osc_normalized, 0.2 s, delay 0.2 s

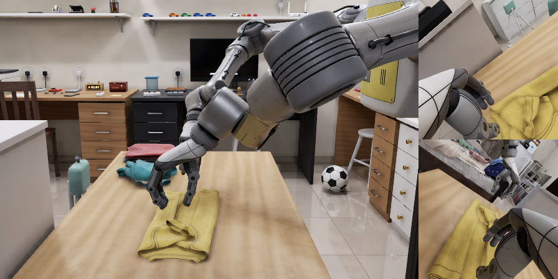R 572 -144 851, 3 17 -98, 18 97 17, 45, tips 14 20 134, 25 81 136, 6 81 135, -11 82 131. L 602 152 878, 0 0 -100, -100 1 0, 33, tips 14 -26 134, 25 -75 135, 7 -76 135, -11 -76 131. Base. Camera 514 1005 1222, 2 -97 -24, -100 -2 0

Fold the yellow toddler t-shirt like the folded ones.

[-0.033, -0.024, -0.005, -0.009, 0.012, 0.014, 0.18, 0.000, 0.000, 0.000, 0.000, 0.000, 0.000, 0.000, 0.000, 0.000, 0.000, 0.000, 0.000, 0.016, -0.134, 0.005, 0.002, 0.003, -0.159, 0.33, 0.000, 0.000, 0.000, 0.000, 0.000, 0.000, 0.000, -0.006, 0.000, 0.000, 0.000, 0.000, 0.000, 0.000, 0.000]
